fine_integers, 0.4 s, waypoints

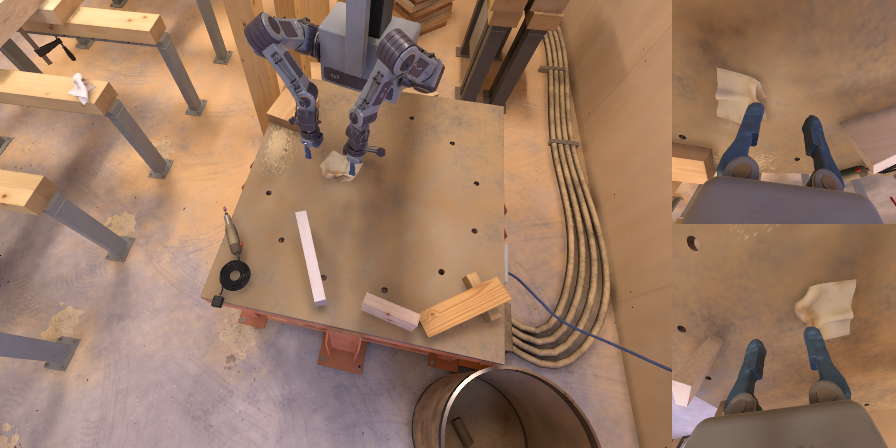R 290 -86 747, 0 0 -100, -100 0 0, 44. L 289 94 748, -1 0 -100, 100 0 -1, 45. Base. Camera 990 360 1766, -40 -20 -89, -43 90 -1
28973,-8621,74746,22197,-22183,1,4366,28891,9383,74765,-22180,-22179,34,4450,0,0,0

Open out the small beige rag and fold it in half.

29048,-8660,74774,22196,-22181,14,4365,28984,9371,74781,-22188,-22187,32,4450,-7758,-665,-387
